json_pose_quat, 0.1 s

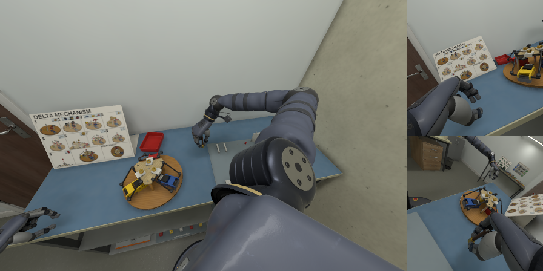R 359 -436 134, -10 5 -99, 41 91 0, 2, tips 15 34 124, 17 58 125, 6 44 66, -10 40 59, -20 38 54. L 611 144 101, -1 -47 -88, -68 65 -34, 16, tips 15 -31 124, 24 -62 125, 6 -63 126, -10 -40 66, -21 -39 59. Base. Head -55 46. Camera 96 -67 666, 40 -57 -72, -82 -57 0
{"right": {"position": [0.359, -0.436, 0.134], "rotation": [0.055, -0.208, -0.976, -0.013], "gripper": 0.002, "thumb": [0.015, 0.034, 0.124], "index": [0.017, 0.058, 0.125], "middle": [0.006, 0.044, 0.066], "ring": [-0.010, 0.040, 0.059], "little": [-0.020, 0.038, 0.054]}, "left": {"position": [0.611, 0.144, 0.101], "rotation": [0.091, 0.355, -0.903, 0.223], "gripper": 0.016, "thumb": [0.015, -0.031, 0.124], "index": [0.024, -0.062, 0.125], "middle": [0.006, -0.063, 0.126], "ring": [-0.010, -0.040, 0.066], "little": [-0.021, -0.039, 0.059]}, "base": [0.000, 0.000, 0.000], "head": [-0.968, 0.798]}

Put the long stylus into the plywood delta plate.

{"right": {"position": [0.385, -0.389, 0.143], "rotation": [0.056, -0.161, -0.985, -0.017], "gripper": 0.000, "thumb": [0.016, 0.045, 0.120], "index": [0.018, 0.047, 0.121], "middle": [0.006, 0.044, 0.067], "ring": [-0.010, 0.041, 0.058], "little": [-0.020, 0.038, 0.055]}, "left": {"gripper": 0.017, "thumb": [0.015, -0.031, 0.125], "index": [0.024, -0.063, 0.125]}}
